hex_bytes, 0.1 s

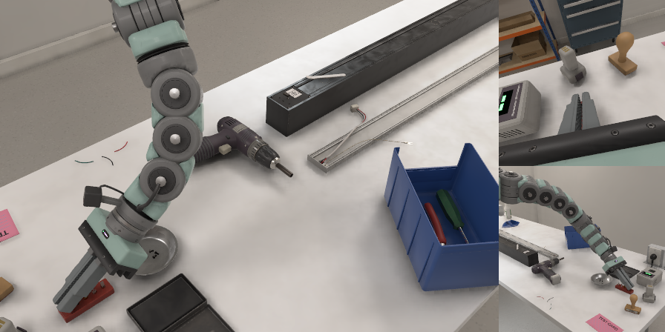R -281 712 461, -62 61 -48, -61 0 79, 5. Base. Camera 747, 1 68 74, 100 -1 0

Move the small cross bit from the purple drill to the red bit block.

804803806800800800D13800800800
